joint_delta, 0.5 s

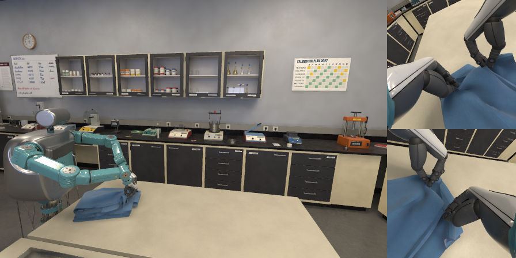R joints 75 22 -74 54 86 -67 -1, 576 -133 99, -41 5 -91, 77 55 -32, 0, tips 21 38 124, 22 54 125, 6 45 124. L joints 87 11 -105 75 60 -51 87, 562 -26 102, -15 -29 -95, -99 -3 17, 0, tips 8 -43 122, 21 -45 124, 4 -58 124. Torso joints 339. Base. Camera 886 -1315 778, 11 98 -18, 99 -11 1

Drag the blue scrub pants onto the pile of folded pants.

R507417502338519470369500t498525488i498482491m500493495 L477483499460498503502500t510478489i498517492m500507497
